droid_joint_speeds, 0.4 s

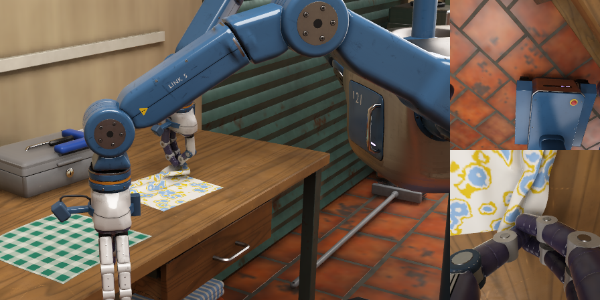R joints 148 31 116 -69 -47 90, 459 -406 49, -2 -32 -95, 63 -74 23, 0, tips 0 -4 146, 12 0 145, -12 4 148. L joints 125 0 66 0 -57 90, 659 225 70, 0 0 -100, 0 -100 0, 126, tips 0 75 145, 12 -74 147, -12 -74 147. Torso joints 616. Camera 717 1200 567, -22 -93 -29, -98 22 1

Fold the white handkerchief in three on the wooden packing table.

[-0.08, -0.38, 0.28, -0.35, 0.15, 0.63, 1.00, 0.000, 0.000, 0.000, 0.000, 0.000, 0.000, 0.000, 0.000, 0.000, 0.01, 0.00, 0.01, 0.00, 0.01, 0.00, 0.00, 0.000, 0.000, 0.000, 0.000, 0.000, 0.000, 0.000, 0.000, 0.000, 0.000]
